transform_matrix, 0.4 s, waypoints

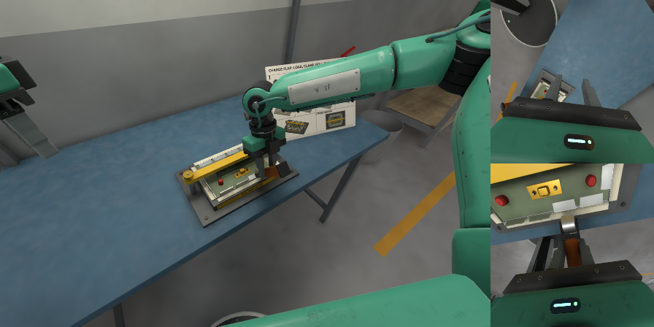R 505 -145 977, -22 -10 -97, 40 -92 1, 28. L 423 262 1202, 0 0 -100, 65 76 0, 41. Base. Head -10 45. Camera 135 -14 1397, 69 -12 -71, -17 -98 0
right matrix: 0.891 0.397 -0.219 0.505 0.383 -0.918 -0.103 -0.145 -0.242 0.008 -0.970 0.977; gripper: 0.028
left matrix: -0.756 0.655 0.001 0.423 0.655 0.756 0.000 0.262 -0.001 0.001 -1.000 1.202; gripper: 0.041
base: 0.000 0.000 0.000
head: -0.176 0.786

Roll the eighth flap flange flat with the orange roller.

right matrix: 0.907 0.396 0.146 0.460 0.392 -0.918 0.058 -0.105 0.157 0.004 -0.988 0.953; gripper: 0.000
left matrix: -0.755 0.656 -0.005 0.423 0.656 0.755 -0.001 0.263 0.003 -0.004 -1.000 1.202
base: -0.001 0.000 0.000
head: -0.175 0.786
